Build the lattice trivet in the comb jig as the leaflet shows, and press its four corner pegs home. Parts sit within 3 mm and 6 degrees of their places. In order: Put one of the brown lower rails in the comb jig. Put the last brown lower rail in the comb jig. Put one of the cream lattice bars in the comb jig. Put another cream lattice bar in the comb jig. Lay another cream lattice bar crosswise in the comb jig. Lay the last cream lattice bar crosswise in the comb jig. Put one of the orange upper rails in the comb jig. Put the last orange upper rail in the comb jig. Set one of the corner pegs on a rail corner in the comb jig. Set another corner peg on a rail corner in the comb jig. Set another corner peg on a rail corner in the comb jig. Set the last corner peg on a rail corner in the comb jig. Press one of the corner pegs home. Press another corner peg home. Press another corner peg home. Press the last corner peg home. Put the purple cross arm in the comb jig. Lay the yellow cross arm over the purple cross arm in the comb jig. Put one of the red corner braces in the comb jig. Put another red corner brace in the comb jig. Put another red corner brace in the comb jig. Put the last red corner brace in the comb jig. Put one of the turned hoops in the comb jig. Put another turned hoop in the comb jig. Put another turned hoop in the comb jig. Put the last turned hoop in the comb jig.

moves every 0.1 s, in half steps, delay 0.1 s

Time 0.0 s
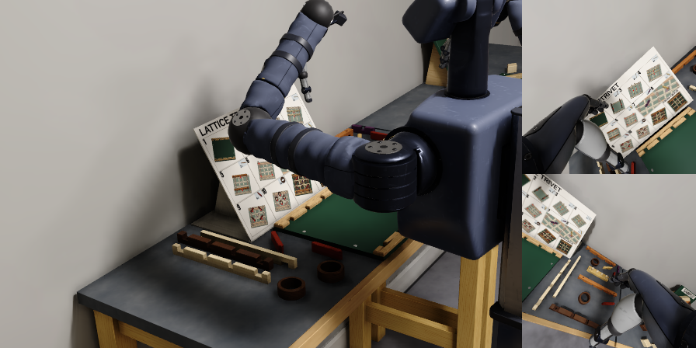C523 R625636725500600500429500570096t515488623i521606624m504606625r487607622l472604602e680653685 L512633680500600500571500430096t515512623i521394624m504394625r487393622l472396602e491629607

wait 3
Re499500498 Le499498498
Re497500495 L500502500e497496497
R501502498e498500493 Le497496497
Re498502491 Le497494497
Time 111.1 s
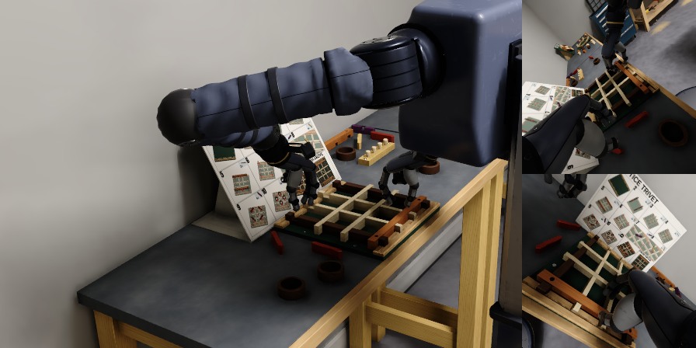C523 R574695662499600503419497559027t515525624i523568625m507568625r490541563l478540556e667655613 L515681632500600500436500423024t515472624i524434626m506434626r490460566l479461559e465600550

R515468558496504499500r500500502
R517470567498506499500r500500502
R517472569499506498500r500500502l501500501
R516474562499504498500r500499501
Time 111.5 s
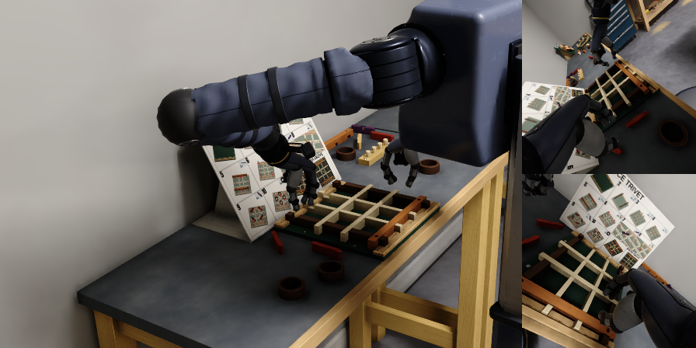C523 R577689675499600501421499562027t515525624i523568625m507568625r490541565l478540558e667656624 L515681632500600500436500423024t515472624i524434626m506434626r490460566l479461559e465600550

R514476556498504499500r500499501
R511482542l500499501
R507488529
R504492516
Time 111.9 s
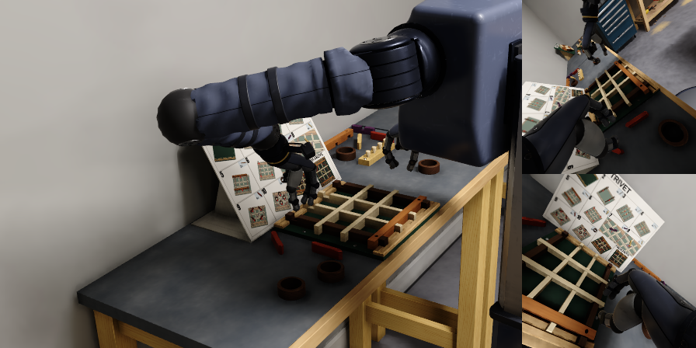C523 R580684686500600500423500563027t515525624i523568625m507568625r490540566l479539559e667656634 L515681632500600500436500423024t515472624i524434626m506434626r490460566l479461559e465600550

R502496507
hold
R500500500500502500500
hold
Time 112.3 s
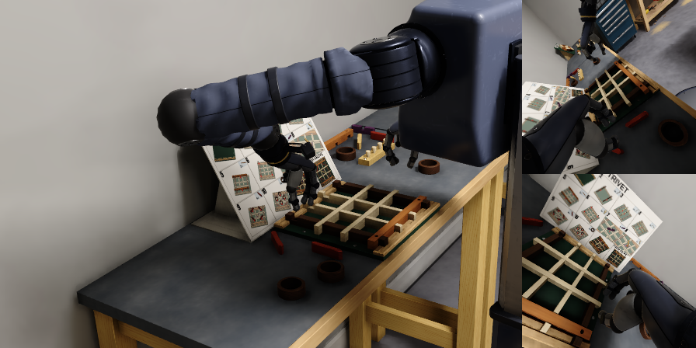C523 R580683687500600500423500563027t515525624i523568625m507568625r490540566l479539560e667656636 L515681632500600500436500423024t515472624i524434626m506434626r490460566l479461559e465600550

R500500500
hold
B500500498
B500500494
B500500487
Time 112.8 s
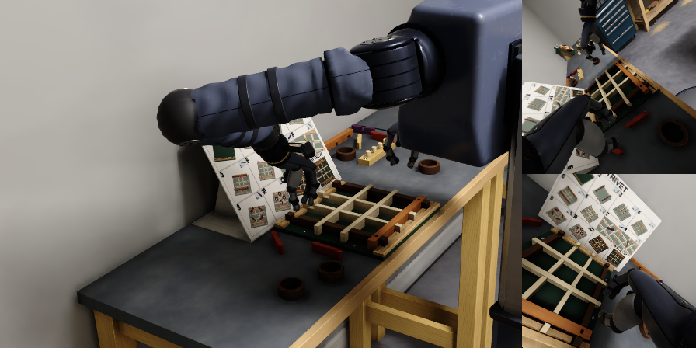C523 R580683687500600500423500564027t515525624i523568625m507568625r490540566l479539560e667656636 L515681632500600500436500423024t515472624i524434626m506434626r490460566l479461559e465600550

B500500479
R502500501 B500500472
B500500466
L502500501 B500500460
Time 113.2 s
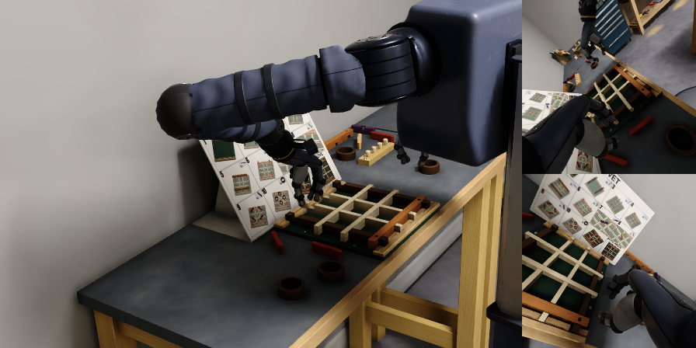C523 R588683688500600500428500569027t515525624i523568625m507568625r490540566l479539560e670656631 L519681638500600500431500428024t515472624i524434626m506434626r490460566l479461559e464600558

B500500455
B500500449
R502500501 B500500443
L501500502 B500500438
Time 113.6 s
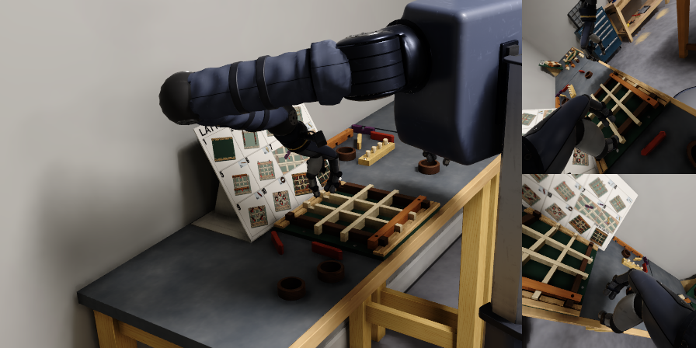C523 R605683689500600500439500579027t515525624i523568625m507568625r490540566l479539560e678656621 L530681649500600500421500439024t515472624i524434626m506434626r490460566l479461559e463600577

B500500435
B500500431
B500500427
L501500498500502500500 B500500424
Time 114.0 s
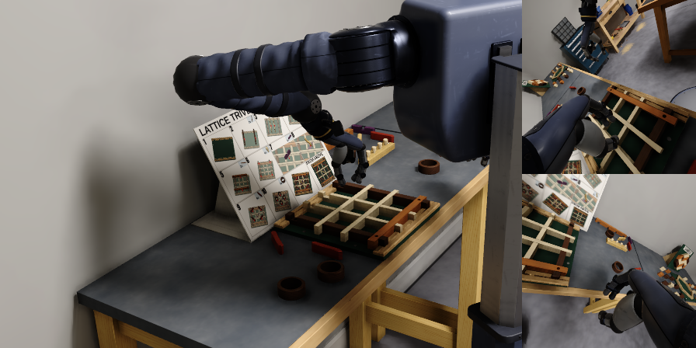C523 R629683685500600500457500590027t515525624i523568625m507568625r490540566l479539560e686656604 L547681662500600500410500456024t515472624i524434626m506434626r490460566l479461559e467600604

B500500421
B500500419
B500500418
R501500498 B500500418
